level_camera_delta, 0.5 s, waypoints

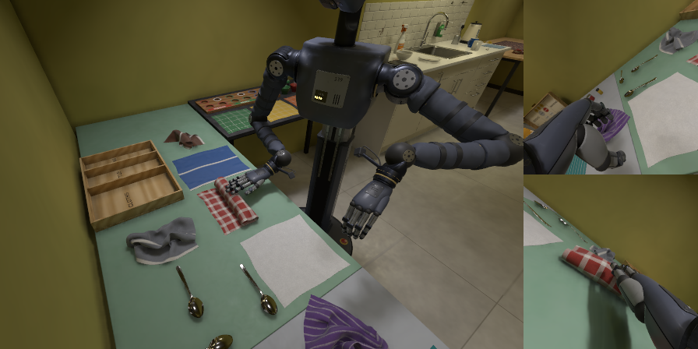R -46 733 793, -39 88 -25, -75 -47 -47, 30, tips 55 104 74, 27 144 97, 5 153 102, -17 145 98, -40 123 86. L 267 544 480, -9 99 -14, 74 16 65, 60, tips 15 -10 124, 21 -84 126, 4 -84 125, -12 -84 121, -27 -87 109. Base. Camera 732, 1 61 79, 100 -2 0

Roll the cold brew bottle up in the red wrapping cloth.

R500506500500500500499t500500500i500499501m500500501r500500500l500501499 L500500500500500500501t500500500i500500500m500500500r500500500l500500500 B500500500
